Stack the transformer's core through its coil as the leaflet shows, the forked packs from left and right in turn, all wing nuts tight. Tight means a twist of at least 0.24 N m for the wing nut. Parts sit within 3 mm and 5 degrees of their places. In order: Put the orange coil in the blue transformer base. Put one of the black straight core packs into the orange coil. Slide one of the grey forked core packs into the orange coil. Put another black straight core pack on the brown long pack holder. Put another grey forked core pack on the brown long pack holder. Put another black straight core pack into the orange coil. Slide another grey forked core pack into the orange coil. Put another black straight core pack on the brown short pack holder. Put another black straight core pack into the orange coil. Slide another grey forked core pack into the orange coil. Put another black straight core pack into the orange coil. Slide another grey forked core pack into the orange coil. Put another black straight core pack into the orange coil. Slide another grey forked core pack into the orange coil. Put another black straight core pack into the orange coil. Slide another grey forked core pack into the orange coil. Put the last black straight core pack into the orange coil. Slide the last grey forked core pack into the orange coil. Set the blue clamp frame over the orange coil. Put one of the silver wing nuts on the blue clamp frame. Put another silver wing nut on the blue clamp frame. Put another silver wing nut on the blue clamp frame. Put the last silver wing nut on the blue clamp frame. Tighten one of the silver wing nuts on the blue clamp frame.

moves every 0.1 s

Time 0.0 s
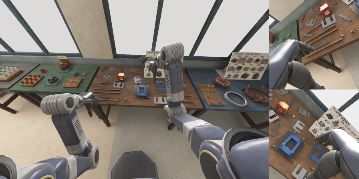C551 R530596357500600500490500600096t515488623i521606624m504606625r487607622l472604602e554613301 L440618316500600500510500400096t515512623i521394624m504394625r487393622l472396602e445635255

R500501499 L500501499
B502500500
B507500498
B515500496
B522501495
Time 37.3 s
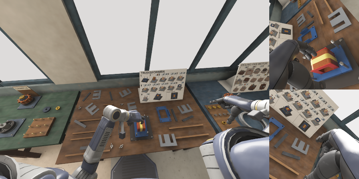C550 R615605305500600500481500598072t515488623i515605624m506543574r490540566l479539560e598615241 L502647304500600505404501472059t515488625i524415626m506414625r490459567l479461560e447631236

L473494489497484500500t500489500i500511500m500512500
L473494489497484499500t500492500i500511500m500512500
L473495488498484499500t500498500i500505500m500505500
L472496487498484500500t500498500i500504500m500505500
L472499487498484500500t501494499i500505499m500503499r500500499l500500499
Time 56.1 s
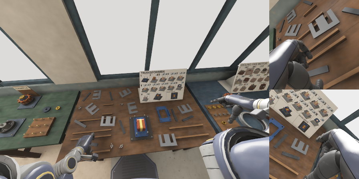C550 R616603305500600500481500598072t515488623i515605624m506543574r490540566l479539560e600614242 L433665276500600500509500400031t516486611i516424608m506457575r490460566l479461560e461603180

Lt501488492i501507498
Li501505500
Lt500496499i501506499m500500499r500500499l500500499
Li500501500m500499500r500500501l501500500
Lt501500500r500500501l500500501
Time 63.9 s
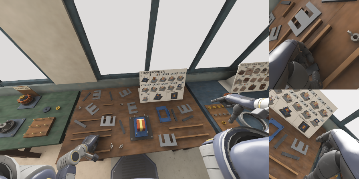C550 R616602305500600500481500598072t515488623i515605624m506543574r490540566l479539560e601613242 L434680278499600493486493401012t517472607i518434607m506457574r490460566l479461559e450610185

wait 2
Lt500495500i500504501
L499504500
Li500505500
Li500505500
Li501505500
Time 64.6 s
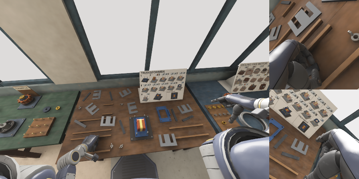C550 R616602305500600500481500598072t515488623i515605624m506543574r490540566l479539560e601613242 L434680278499600493486492401004t517467607i518440608m506457574r490460566l479461559e451611185

Lt501499500i501505500
Lt500498500i500500499
Lt500497500
L499504499t500497500
Lt500497500
Lt500497500
L500504500
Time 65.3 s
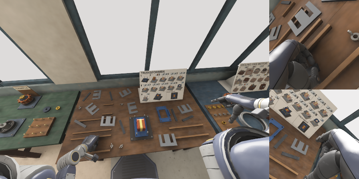C550 R616602305500600500481500598072t515488623i515605624m506543574r490540566l479539560e601613242 L434680278499600493486493401000t517462606i518440607m506456575r490460566l479461559e450610185

Lt500498500
L499504500
hold
Lt500498501
hold
Lt500498501
Lt500498501
Lt500500499i500502499m500500499r500500499
Lt501498498i501505498m500500497r500500497l500500498
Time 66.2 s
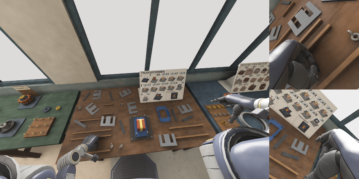C550 R616602305500600500481500598072t515488623i515605624m506543574r490540566l479539560e601613242 L434680278499600493486493401000t517458606i518441607m506456574r490460566l479461559e450610185

Ll501500497
Lm500500497r500500497
L500503500t500499500i500501500m500500497r500500497l501499497
Li500501500m500500497r500500497
R499501499 L499501499t500501502i500501502m500500504r500500504l500500503
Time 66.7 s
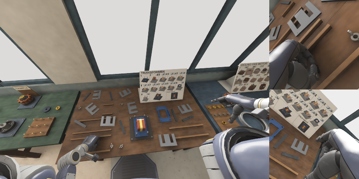C550 R616602305500600500481500598072t515488623i515605624m506543574r490540566l479539560e601613242 L434680278499600493486493401000t518457604i519444606m506456569r490460561l479460555e450611185

Lt499500502i500503502
Li500504501
Lt500501500i500500499
Lt501498498i501502498m500500499r500500499
Lt501497498m500500497r500500497l500500498
L500500500t501495498i501505498
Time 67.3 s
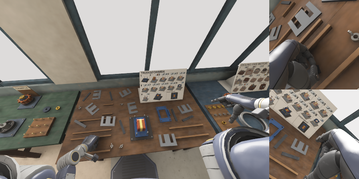C550 R616602305500600500481500598072t515488623i515605624m506543574r490540566l479539560e601613242 L434680278499600493486493401000t518458606i519446607m506456573r490460565l479461559e450610185

L500496500i500504498m500500497
L499492499501501500500t500499499i500501499m500500499
L499489499503502500500t500507501i499494500m500500501r500500501l500500501
L499487500504502499500t499514501i498488500m500500502r500500502l500500502
L498487500504502499500t499514501i498488500m500500502
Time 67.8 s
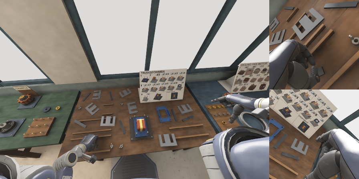C550 R616602305500600500481500598072t515488623i515605624m506543574r490540566l479539560e601613242 L434673278499600496484496401000t518463606i518441607m507457572r490460564l479461558e450608183

L499491499503502500500t500511501m500500502r500500502
L500495499502502500500t500505500m500500502l500500501
L500499499
hold
L499503500
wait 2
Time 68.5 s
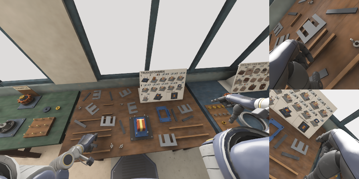C550 R616602305500600500481500598072t515488623i515605624m506543574r490540566l479539560e601613242 L434670278500600499482499402014t517473607i517433607m507457574r490460566l479461560e449606181

Lt500501502i499498504
L499503499501500500500t501509511i498489513
Lt502520517i497474517
Lt501532514i499467511
L500503500t499530506i500478504
Lt497519499i501488498
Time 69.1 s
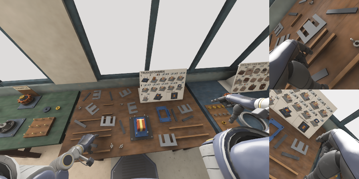C550 R616602305500600500481500598072t515488623i515605624m506543574r490540566l479539560e601613242 L434670278500600500482500402062t518504625i515398625m507457574r490460566l479461560e449606181

Lt497508498
hold
hold
Lt499492502i500508502
Lt499482502i500518502
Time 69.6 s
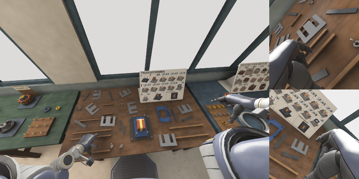C550 R616602305500600500481500598072t515488623i515605624m506543574r490540566l479539560e601613242 L434670278500600500482500402066t515508624i515399625m507457574r490460566l479461560e449606181

Li500517501
Lt500489500i500513500
Lt500491499i500512500
Lt500489499i500513500
Lt500488500i500512500
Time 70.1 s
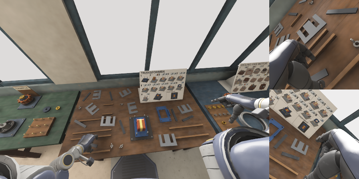C550 R616602305500600500481500598072t515488623i515605624m506543574r490540566l479539560e601613242 L434670278500600500482500402032t515487624i515423625m507457574r490460566l479461560e449606181

Lt500489500i500511500
Lt500491500i500505500
Lt500492500i500504500
Lt501495499i501508498m500500499r500500499l500500499
Lt501500500i500502500m499500500r499500500l501500500
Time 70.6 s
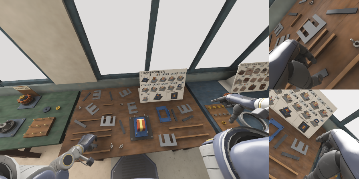C550 R616602305500600500481500598072t515488623i515605624m506543574r490540566l479539560e601613242 L434670278500600500482500402014t515475624i516434624m507457574r490460566l479461559e449606181

Lt501496499i501505499
Lt501484496i502513496m500500498r500499498l500500498
Lt500499500i500501500m500500501r500499500l499500500
Lt500493499i500506499m500500499r500500499l500500499
Lt499509503i498490503m500500502r500500502l500500501
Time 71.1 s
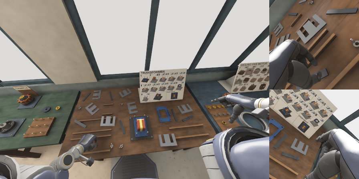C550 R616602305500600500481500598072t515488623i515605624m506543574r490540566l479539560e601613242 L434670278500600500482500402004t516468623i516441624m506457573r490460565l478461559e449606181

Lm500500501l501500501
Lr500500501
Lt500502500
L500505498
L500508496500501500500
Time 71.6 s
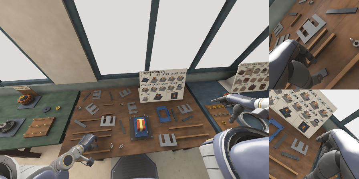C550 R616602305500600500481500598072t515488623i515605624m506543574r490540566l479539560e601613242 L434670278500600500481500402014t515474624i515433625m506457575r490460566l479461560e449606180

L499512496
L499513497
L500512497
L499509498
hold
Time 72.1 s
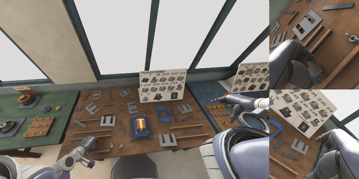C550 R616602305500600500481500598072t515488623i515605624m506543574r490540566l479539560e601613242 L434674276500600500481500402014t515474624i515433625m506457575r490460566l479461560e448605180

hold
L500503500500501499500
hold
hold
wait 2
L500504500
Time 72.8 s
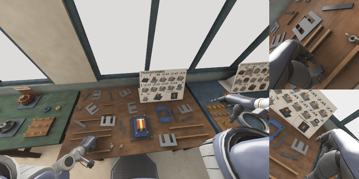C550 R616602305500600500481500598072t515488623i515605624m506543574r490540566l479539560e601613242 L434674277500600500480500402014t515474624i515433625m506457575r490460566l479461560e447606180

L500505500
L499506500
hold
L499505499
L499505499
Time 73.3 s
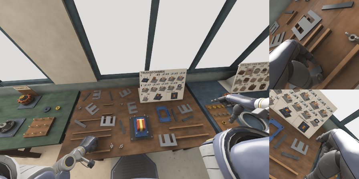C550 R616602305500600500481500598072t515488623i515605624m506543574r490540566l479539560e601613242 L434676277500600500480500402014t515474624i515433625m506457575r490460566l479461560e447606180

L500506499
hold
L500505500
L499506500
R499501500 L499501499
R499501500 Li500498500
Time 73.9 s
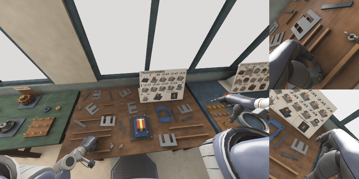C550 R616601305500600500482500598072t515488623i515605624m506543574r490540566l479539560e601613243 L434676277500600500480500402014t515474624i515433625m506457575r490460566l479461560e447606181

Li500499500
hold
L500503500
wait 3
L499504500
R499502499 L499505500
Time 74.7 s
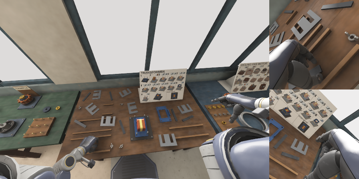C550 R616601305500600500481500598072t515488623i515605624m506543574r490540566l479539560e601613242 L434676277500600500480500402015t515474624i515432625m506457575r490460566l479461560e447606181

hold
L499504499
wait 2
Lt500495500i500505500
L499505499
Li500505500
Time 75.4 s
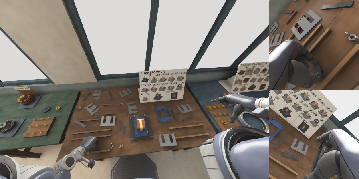C550 R616601305500600500481500598072t515488623i515605624m506543574r490540566l479539560e601613242 L434676277501600501480501402010t515470624i515434626m506457574r490460566l479461560e447606181

Lt500496500i500506500
L499505498t500496500i501507500
Lt500496500i501508499
L499505498t500496500i501509499
Lt500497499i501507498m500500499
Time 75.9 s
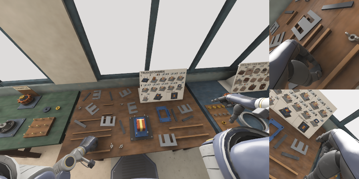C550 R616601305500600500481500598072t515488623i515605624m506543574r490540566l479539560e601613242 L434676277501600501480501402005t515467625i515438627m506457574r490460566l479461560e447606180

Lt500493498i501510497m500500497r500500498l500500498
Lr500500497
Lm500500497l500500497
Lt501493498m500500497r500500497
Lm500500497r500500497l501499498
L499501499
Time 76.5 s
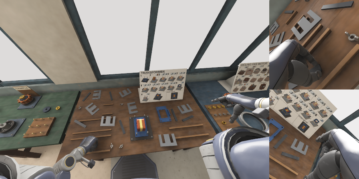C550 R616601305500600500481500598072t515488623i515605624m506543574r490540566l479539560e601613242 L434676277500600500480501402004t515467624i515439626m506456570r490460562l479461556e447606181

Lm500500497r500499498l500499498
L499503498i501508498r500499498
L499501498t500496498i501506498m500499498r500499498l500499498
L499499499t500494498i501507498m500499498r500499498l500499498
L500496500m500500497r500499498l500499498
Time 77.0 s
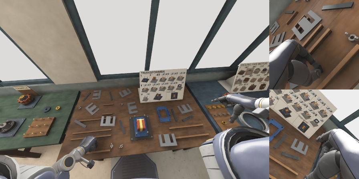C550 R616601305500600500481500598072t515488623i515605624m506543574r490540566l479539560e601613242 L434675276501600500480500402000t515463623i516446624m506455566r490459559l478459553e447605180

L500496500m500500497r500499498
Lt501495499i501504498r500499498l500500498
Lt499504502i499496502m500501504r500501503l501502503
R499501499 L499502500t500501502i500499502m500501511r500502509l501503508
Lt500499501
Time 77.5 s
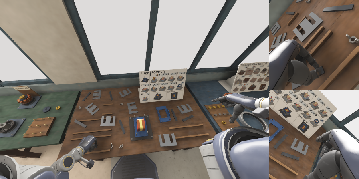C550 R616601305500600500482500598072t515488623i515605624m506543574r490540566l479539560e601613242 L434673276500600500480500402000t515462624i516446625m506457569r490459561l479461555e447605180

Lt500496500i500504500
R499502500 L500503499t500495500
Lt500496499i501505498m500500499l500499500
L497503500t500498499i500503499m500500499
L491502501t500505499i499496500
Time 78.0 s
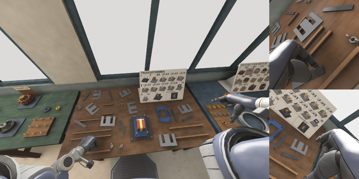C550 R615601305500600500481500598072t515488623i515605624m506543574r490540566l479539560e602612243 L434673277500600500480500402000t515460624i517448626m506456574r490460566l479461560e447605180

L485502502500501500500t500511500i498487500
L481503503t500513500i498485500m500500501
L478503503500501500500
L477503504i500495500
L481503503500501500500
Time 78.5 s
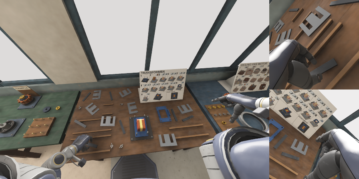C550 R615601305500600500481500598072t515488623i515605624m506543574r490540566l479539560e602612243 L424673278500600500478500402013t515473624i515433626m506456575r490460566l479461560e443609183

L487503502
L493503501
L497503500
hold
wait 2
L499506499
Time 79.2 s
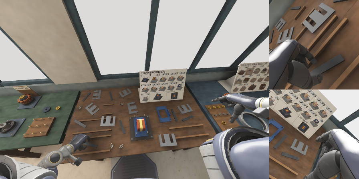C550 R615601305500600500481500598072t515488623i515605624m506543574r490540566l479539560e602612243 L420673279500600500478500403014t515474624i515433626m506456575r490460566l479461560e441610185

L499508499
L500509500
L500509500
L500507500
L499506500
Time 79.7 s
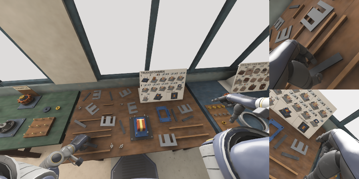C550 R615601305500600500481500598072t515488623i515605624m506543574r490540566l479539560e602612243 L420675279500600500478500403014t515474624i515433626m506456575r490460566l479461560e441610185

hold
hold
L500503499
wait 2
L499504500
Lt500499500i500501500
Lt500495500i500505500
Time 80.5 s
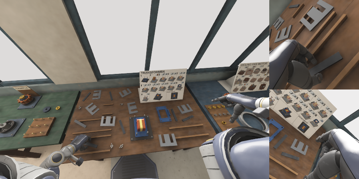C550 R615601305500600500481500598072t515488623i515605624m506543574r490540566l479539560e602612243 L420676279500600500478500403014t515474624i515434626m506456575r490460566l479461560e441611186

L500504499
Lt500496500i500506500
Lt500496500i500506500
L499503499i500501499
Lt500499500i501503499
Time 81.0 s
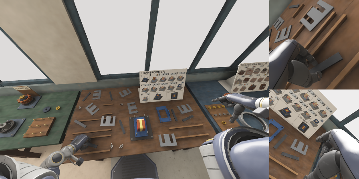C550 R615601305500600500481500598072t515488623i515605624m506543574r490540566l479539560e602612243 L420676279500600500478500403006t515468625i515438626m506456575r490460566l479461560e441611185

Lt500496499i501507498m500500498r500500498l500500499
L500504500i501508498m500500497r500500497l500500497
Lt500495498m500500497
Lm500500497r500500497
L499504499m500500497r500500497l500500498
Lt501495499m500500497l500499498
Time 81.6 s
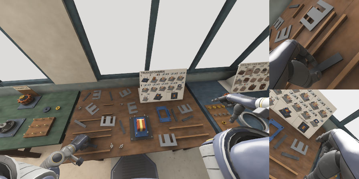C550 R615601305500600500481500598072t515488623i515605624m506543574r490540566l479539560e602612243 L420676279500600500478500403004t515467624i516441625m507456570r490460561l479460556e441611186

Lm500500497r500499498l500499498
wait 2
L500504499
L503504499500496500500
L506504500500492500500
L509504501500490500500
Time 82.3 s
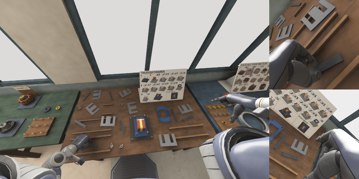C550 R616601305500600500481500598072t515488623i515605624m506543574r490540566l479539560e602612243 L421676279500600500484500401003t515467624i516442625m507456567r490459560l479460554e444610185

L511504501500489500500
L513504501500489500500
L515504501500489500500i500502500m500500499r500499499l500500499
L515504502500489499500
L516504502500491499500
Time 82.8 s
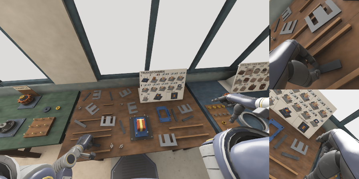C550 R615601305500600500482500598072t515488623i515605624m506543574r490540566l479539560e602612243 L428676280500600500504500400000t514464623i516446624m507456567r490458559l478459554e455609184

L518504502500494500500
L519504501500496500500
L518504501
L518504501500500499500t501499500
L519504502
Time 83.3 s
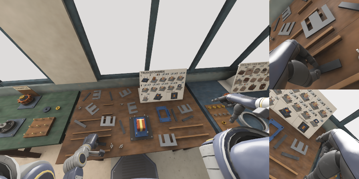C550 R615601305500600500481500598072t515488623i515605624m506543574r490540566l479539560e601612243 L437676281499600500510500401000t514464623i516446624m507456566r490458559l478460553e463608184

L519504502
L518504501
L518504501
L519504502
L518504502
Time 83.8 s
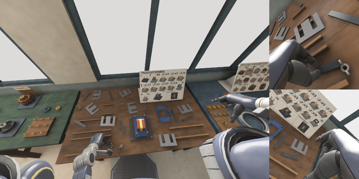C550 R615601305500600500481500598072t515488623i515605624m506543574r490540566l479539560e602612243 L448676282499600500510500401000t514464623i516446624m507456566r490458559l478460553e469606184

L517504501
L516503500
L513503500
L510502500
L506502500
